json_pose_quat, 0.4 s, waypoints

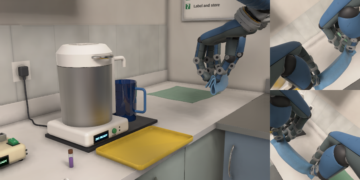R 640 -495 190, 14 2 -99, 90 41 14, 1, tips 27 59 199, 37 87 201, 7 85 200, -22 81 194. L 607 -329 190, 14 2 -99, -99 5 -14, 1, tips 27 -59 198, 37 -87 200, 6 -85 200, -22 -81 194. Camera 145 712 371, 61 -76 -21, -78 -63 -1
{"right": {"position": [0.640, -0.495, 0.190], "rotation": [0.052, 0.539, 0.839, 0.047], "gripper": 0.001, "thumb": [0.027, 0.059, 0.199], "index": [0.037, 0.087, 0.201], "middle": [0.007, 0.085, 0.200], "ring": [-0.022, 0.081, 0.194]}, "left": {"position": [0.607, -0.329, 0.190], "rotation": [0.057, -0.686, 0.724, -0.043], "gripper": 0.001, "thumb": [0.027, -0.059, 0.198], "index": [0.037, -0.087, 0.200], "middle": [0.006, -0.085, 0.200], "ring": [-0.022, -0.081, 0.194]}}

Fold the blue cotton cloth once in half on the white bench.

{"right": {"position": [0.635, -0.496, 0.204], "rotation": [0.051, 0.536, 0.841, 0.048], "gripper": 0.000, "thumb": [0.029, 0.086, 0.190], "index": [0.036, 0.070, 0.194], "middle": [0.008, 0.077, 0.196]}, "left": {"position": [0.603, -0.330, 0.204], "rotation": [0.059, -0.686, 0.724, -0.040], "gripper": 0.000, "thumb": [0.029, -0.083, 0.190], "index": [0.036, -0.071, 0.194], "middle": [0.007, -0.078, 0.196], "ring": [-0.022, -0.080, 0.194]}}
